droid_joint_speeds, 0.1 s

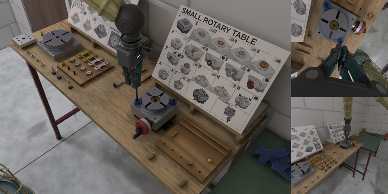R joints 131 -15 -47 107 -126 56 21, 667 -473 1038, 0 0 -100, -100 -6 0, 4. Torso joints 655. Base. Camera 181 -946 1650, 53 45 -71, 65 -76 0

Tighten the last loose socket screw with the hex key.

[0.00, 0.07, 0.08, -0.08, -0.13, 0.01, 0.48, 1.00, 0.025, 0.000, 0.000, 0.00]
